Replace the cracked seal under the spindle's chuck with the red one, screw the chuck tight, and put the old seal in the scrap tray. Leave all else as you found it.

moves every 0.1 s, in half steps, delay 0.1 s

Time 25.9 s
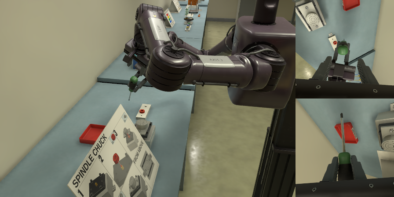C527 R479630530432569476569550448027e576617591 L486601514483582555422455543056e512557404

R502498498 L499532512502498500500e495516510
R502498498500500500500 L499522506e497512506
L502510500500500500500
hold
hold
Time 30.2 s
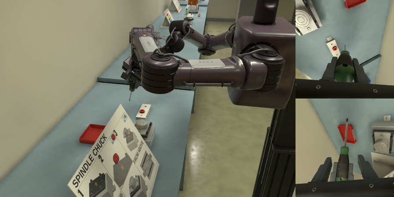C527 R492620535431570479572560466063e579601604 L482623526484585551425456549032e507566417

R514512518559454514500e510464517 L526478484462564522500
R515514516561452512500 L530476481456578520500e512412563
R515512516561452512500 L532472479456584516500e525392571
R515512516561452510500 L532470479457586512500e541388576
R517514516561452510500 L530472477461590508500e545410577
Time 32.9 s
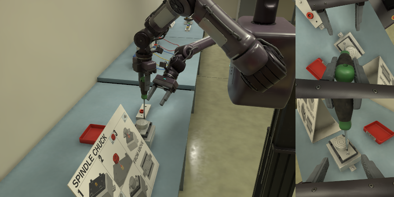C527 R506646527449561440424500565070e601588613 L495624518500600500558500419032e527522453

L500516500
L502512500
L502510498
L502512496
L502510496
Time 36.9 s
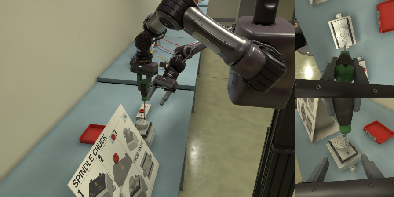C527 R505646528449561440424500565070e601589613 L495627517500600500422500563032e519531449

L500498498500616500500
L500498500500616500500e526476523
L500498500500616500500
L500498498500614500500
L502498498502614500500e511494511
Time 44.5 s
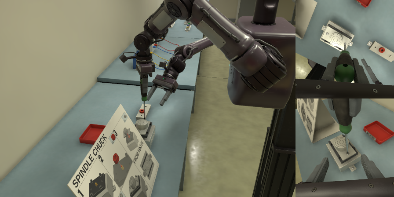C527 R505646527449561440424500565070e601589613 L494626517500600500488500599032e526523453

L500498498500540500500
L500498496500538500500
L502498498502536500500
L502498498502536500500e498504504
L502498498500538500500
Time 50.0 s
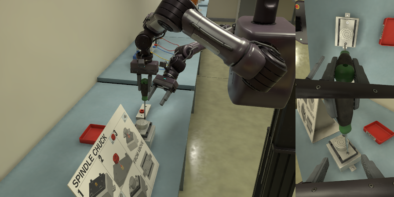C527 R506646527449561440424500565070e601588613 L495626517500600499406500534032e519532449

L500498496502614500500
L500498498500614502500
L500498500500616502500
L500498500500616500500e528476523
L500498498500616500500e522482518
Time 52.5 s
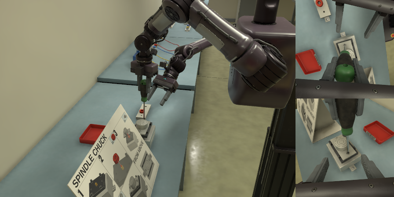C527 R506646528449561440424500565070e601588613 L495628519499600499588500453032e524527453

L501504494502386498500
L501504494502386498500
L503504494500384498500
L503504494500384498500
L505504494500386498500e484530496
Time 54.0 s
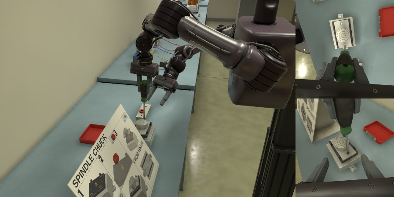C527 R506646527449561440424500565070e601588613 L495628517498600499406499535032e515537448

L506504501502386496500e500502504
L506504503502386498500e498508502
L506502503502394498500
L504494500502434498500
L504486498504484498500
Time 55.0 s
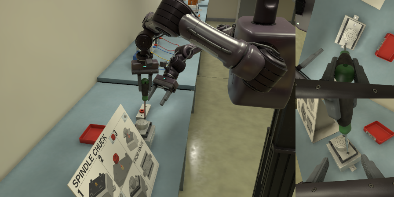C527 R506646527449561440424500565070e601588613 L495626518500600500400500501032e516536448

L500498496500616500500
L500498496500616500500
L500498496502614500500e523474514
L500498498502614500500
L500498498500616500500
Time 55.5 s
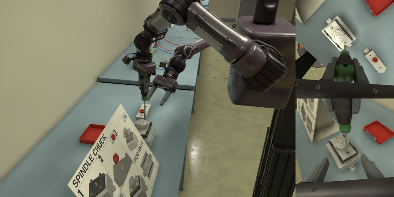C527 R506646527449561440424500565070e601588613 L495626517500600500457500590032e522528450

L498496500500616502500
L500498500500616502500e528476523
L502498498500614500500e519486516
L502498498500614500500e503500508
L502498500500616500500e496508504
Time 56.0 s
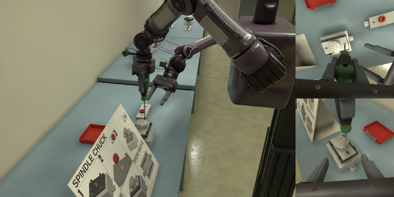C527 R506646528449561440424500565070e601588613 L494626518500600500562501578032e529521454

L502498500500616498500e496508504
L502498500500614498500e498506504
L504498500500616500500e498504504
L506498499500616500500e498504504
L504498496500614500500e500502504
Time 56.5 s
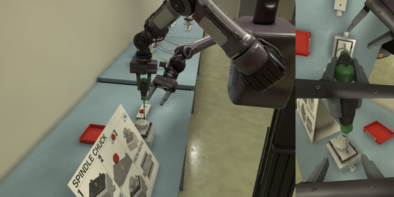C527 R505646527449561440424500565070e601588613 L494626519500600500598500478032e528522455

L504498496500602500500e496506502
L502500498500584500500e492510501
L502508498500548500500
L502516496
L502512496500502500500
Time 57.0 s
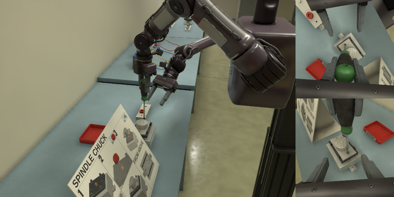C527 R506646527449561440424500565070e601588613 L495627519500600500558500419032e527523454

hold
hold
hold
L500504498502450500500
L500504496502402500500
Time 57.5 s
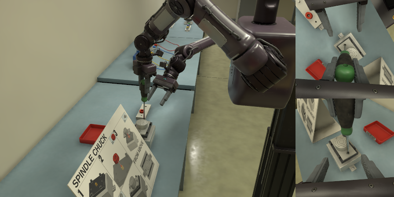C527 R506646527449561440424500565070e601588613 L495628519500600499562500422032e527523455

L500504496502388498500
L498504496502386498500
L500504496500384498500
L503504494500384500500
L503504494500386500500
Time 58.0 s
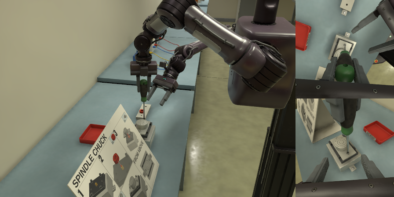C527 R506646527449561440424500565070e601589613 L494627519500600500599500517032e520531451

L503504492500386498500
L503504492500384498500
L505504492500384498500e490520497
L507504493500386498500e496508502
L507504495500392498500e500502504
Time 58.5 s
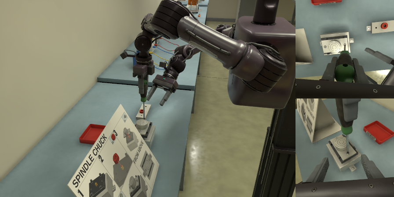C527 R505646527449561440424500565070e601589613 L494627518499600500530500595032e515538448

L506504497500418496500
L506504497500446496500
L506504497500458496500e498508504
L506504497500460496500e503496506
L508504497500462498500
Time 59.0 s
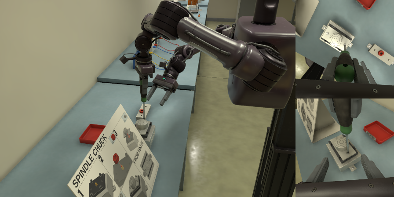C527 R505646527449561440424500565070e601588613 L494627517499600500468500595032e515538448

L508504497500456498500
L506504497502428496500e498506504
L506504499502400496500e504496504
L508504499502388496500e499504506
L508504501502386498500e498508504
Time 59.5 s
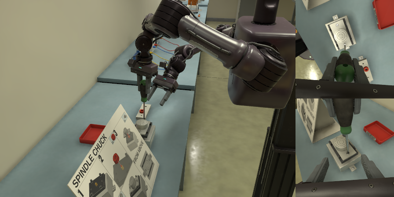C527 R506646527449561440424500565070e601588613 L494627517499600499416499554032e516537448

L506504501502386498500e498508504
L506504501502386496500e496508502
L506504501502386498500e498504502
L506502501502394498500
L504494500502434498500
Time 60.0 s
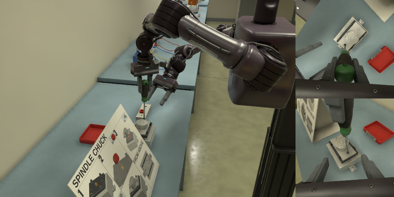C527 R506646527449561440424500565070e601588613 L495627518499600499413498452032e516537449

L502486498502484498500
L502486496502544498500
L502494496502592500500
L503498494500612500500e515474508
L500498496500616500500
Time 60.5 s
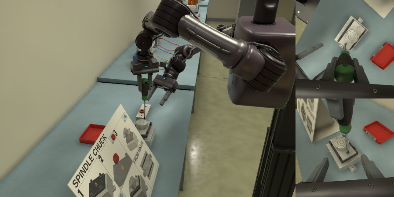C527 R506646527449561440424500565070e601588613 L495626518500600500402500478032e516536448

L500496496500616500500
L500498496500614500500e523472512
L498498498502614500500
L498498498502616500500
L500498496500616502500e526472519
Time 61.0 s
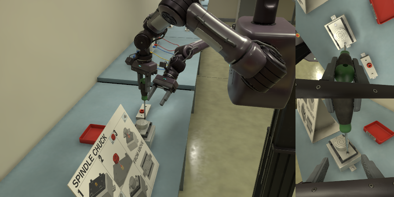C527 R506646527449561440424500565070e601589613 L494626517500600500438500578032e521528450

L500498498500616502500
L500498500500616500500
L502498500500614500500
L502498498502614500500e507496509
L500498498502616500500e496504502
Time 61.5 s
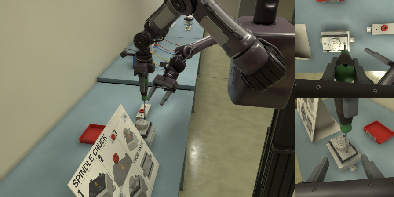C527 R506646527449561440424500565070e601588613 L494626518500600499543501590032e529521454

L500498498500616500500e494508503
L502498500500616500500e497508506
L504498500500616500500e497508506
L504498500500610500500e497504506
L504498498500582500500e496504504
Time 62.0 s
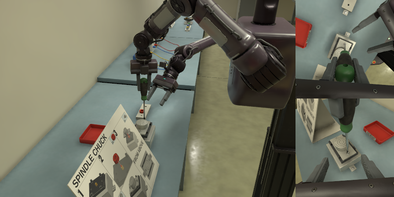C527 R506646527449561440424500565070e601589613 L494626518500600500600500501032e528522454

L502498496500554500500
L502498496500542500500
L502498498500538500500e501502506
L504498498500538500500
L504498498500540500500e492510499
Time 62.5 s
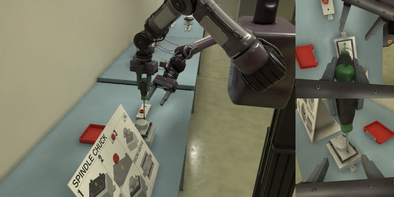C527 R506646527449561440424500565070e601588613 L494626519500600500588500452032e529521455

L504498496500556500500e488512497
L502500496500568500500e494508501
L502508496500546500500
L502516496e487516505
L502512498
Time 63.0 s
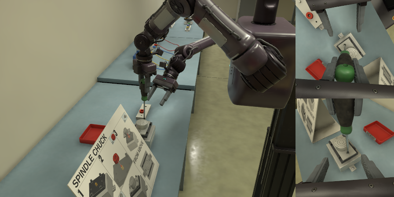C527 R506646527449561440424500565070e601589613 L495627518500600500558500418032e528523454

hold
hold
hold
L500504496502452500500
L500504496502404500500
L498504496502386498500
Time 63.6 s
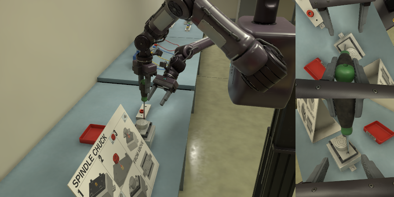C527 R506646527449561440424500565070e601588613 L495627519499600500569500428032e525525454

L500504496500384498500
L500504496500386500500
L503504494500386500500
L503504492500384498500
L503504492500384498500
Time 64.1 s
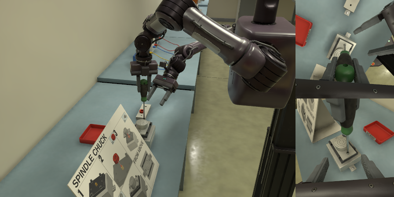C527 R506646527449561440424500565070e601588613 L494627518499600500596501527032e519533450

L505504492500386498500e484528496
L505504492500386498500e494514499
L507504495500384498500e498508504
L507504495500384498500e498508504
L506504497500386496500e499504506
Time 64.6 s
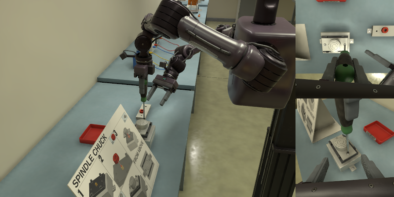C527 R506646527449561440424500565070e601588613 L494627518499600500520500598032e515537448

L506504497500386496500e499504506
L508504497500386498500e498508504
L508504497500386498500e498506502
L508504499502384496500e500502502
L508504499502384496500e498504504
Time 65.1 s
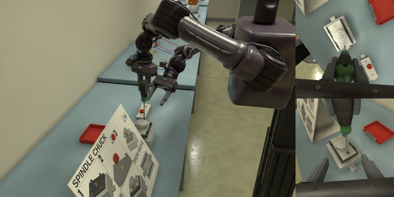C527 R506646527449561440424500565070e601588613 L494627517499600499422499563032e515537448

L508504501502386498500e500504504
L506504501502386498500e498508504
L506504501502386498500e496510504
L504502500502394498500
L504494500502432498500
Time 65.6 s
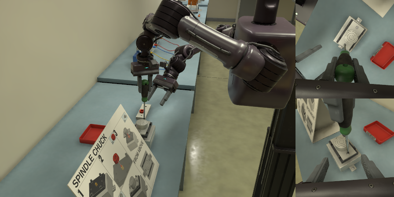C527 R506645527449561440424500565070e601588613 L495627517499600499408498460032e515537448

L502486498
L504478498
L504474498502506498500
L502476496500548500500
L500478496500592500500
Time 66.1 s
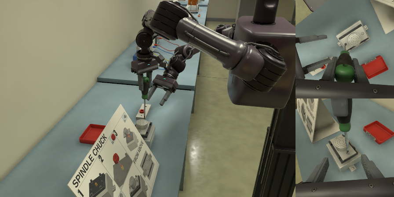C527 R506646527449561440424500565070e601588613 L495624518500600500422500437032e515538447

L501480494500608500500
L501482490500612500500e522464500
L500486482500612500500e522464496
L496488478502612500500e521468492
L495492473502612500500e519470490
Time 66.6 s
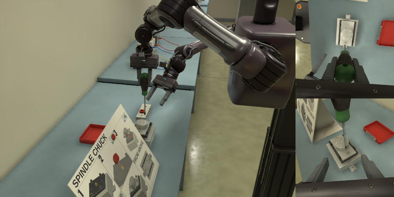C527 R506646527449561440424500565070e601588613 L495619516500600500405500531031e520529447

L495496469500612502500e519472490
L495498467500612502500e519472492
L495498465500612500500e521472492
L493498465500612500500e523472492
L493498465500612500500e523474494
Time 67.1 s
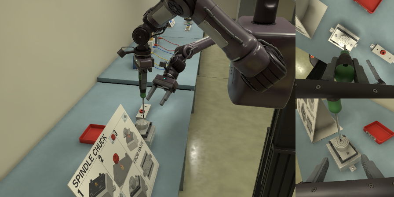C527 R506646527449561440424500565070e601588613 L493618508500600500483500599031e526520443

L495498467500614500500e524476498
L495498469500612500500e522480500
L497498474500612500500e503496490
L498502478500612500500e484512480
L498510484500612500500e468528477
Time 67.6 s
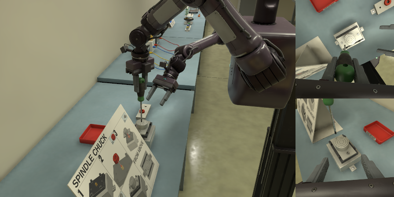C527 R506646527449561440424500565070e601588613 L491618500500600500580500560031e531514440

L499516488500614500500e462536478
L501520492500614500500e471530491
L500520496500612500500e480522500
L502520498500612500500e487516507
L504518498500606500500e491512509
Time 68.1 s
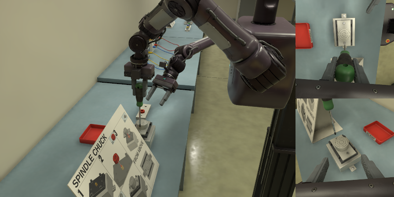C527 R505646527449561440424500565070e601588613 L490623498500600500590500457031e524521435

L502510498500564500500
L502502496500520500500
L502498496500504500500
hold
hold
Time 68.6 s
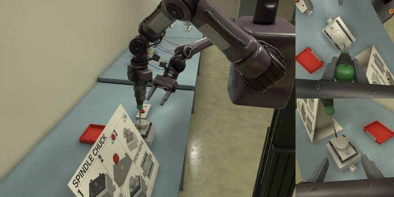C527 R506646527449561440424500565070e601588613 L490626498500600500558500419031e523522436

L500502498
L500506498
L500508498
L502508498
L502510498
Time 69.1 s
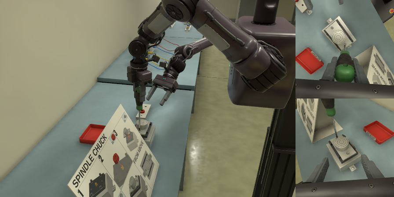C527 R506646527449561440424500565070e601588613 L490627498500600500558500419032e523522436

L502510496
L502506498
hold
hold
hold
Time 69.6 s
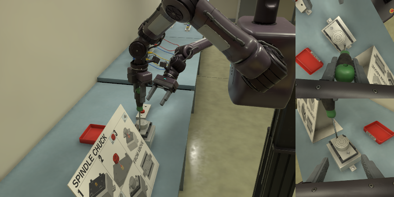C527 R506646527449561440424500565070e601588613 L490628498500600499558500419032e522523437

L502506496502452500500
L502506496502404500500
L500506496502388500500
L500506496502386500500
L501506494500386498500
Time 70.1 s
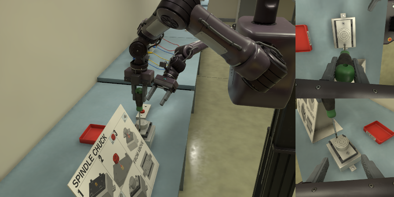C527 R506646527449561440424500565070e601589613 L490628498499600500597501474032e519527434

L501504494500386498500
L503504494500386500500e485528492
L503504494500386500500
L505504494500386498500
L505504492500386498500e488522495
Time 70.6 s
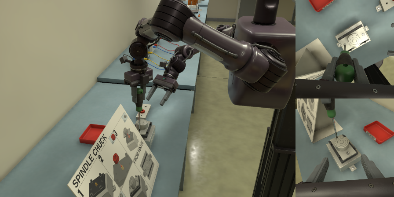C527 R506646527449561440424500565070e601589613 L489628498499600500567501574032e515535430

L505504494500388498500e496508500
L505504494500388498500e496506500
L507504495500386498500e498504502
L507504495500386498500e500500502
L506504497500386498500e498504502
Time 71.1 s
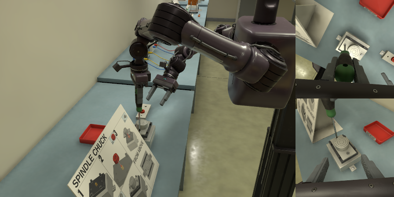C527 R506646527449561440424500565070e601588613 L489628497499600500466500594032e513537429

L506504497502386498500e498504502
L506504497502388498500e498506500
L506504499502388498500e498506502
L506504499502386498500e496508502
L506504501502386498500e500500504
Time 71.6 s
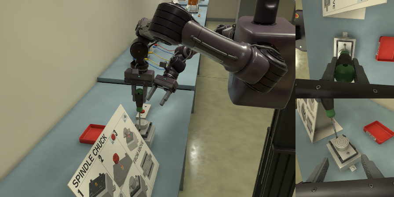C527 R506646527449561440424500565070e601588613 L490628497499600499401499513032e513537429

L506504501502386498500
L506502501502394498500
L504494500502436498500
L502486498502486498500
L504486496502546498500
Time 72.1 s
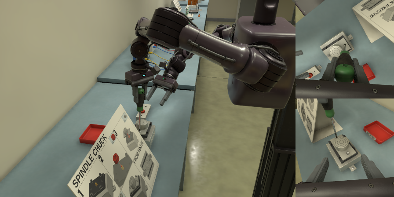C527 R505646527449561440424500565070e601588613 L491628497500600499423499436032e512539429

L504492496502594500500
L500496496500612502500e511476511
L498498496500616500500
L498498496500616500500e515472514
L498498496500614500500
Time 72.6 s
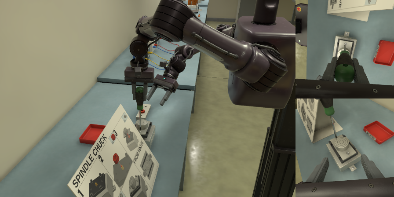C527 R506646527449561440424500565070e601588613 L490626497501600500403501523031e515534429

L500498498500614502500
L500498498502616502500e517474516
L500498498500616500500
L500498498500616500500
L500498500500614500500
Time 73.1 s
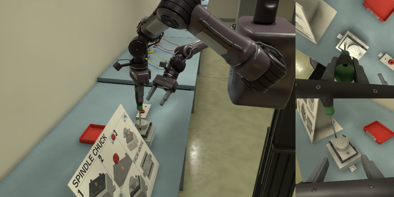C527 R506646527449561440424500565070e601588613 L490626497500600500478500598031e519527432

L500498500500614500500
L502498500502616500500
L502498500502616500500e501498506
L502498498500616500500e490512499
L502498498500616500500e492510501
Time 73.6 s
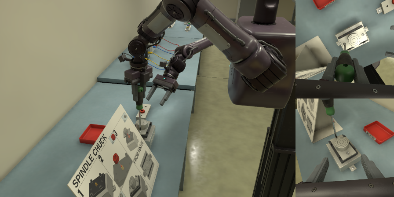C527 R506645527449561440424500565070e601588613 L490626498500600500578500562031e523522436

L504500500500616500500e499502506
L506498501500616500500e501500506
L506498499500616500500e501498506
L504498498500612500500e498502504
L502498496500600500500e496504502
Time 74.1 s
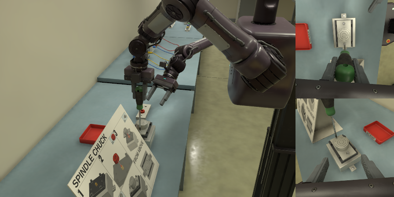C527 R506645527449561440424500565070e601588613 L490626498500600500590500457031e523522436

L502500496500582500500e496506502
L502508496500548500500
L504516498500516500500
L502510498
hold
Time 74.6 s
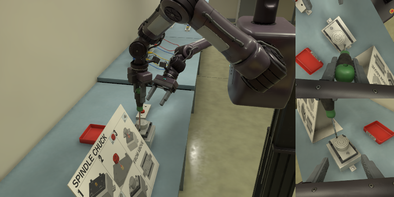C527 R506646527449561440424500565070e601588613 L490628498500600500558500419032e522523436

L502504496
hold
L502504496500492498500
L500504498500452498500
L500504498500408500500
L500504496502390500500
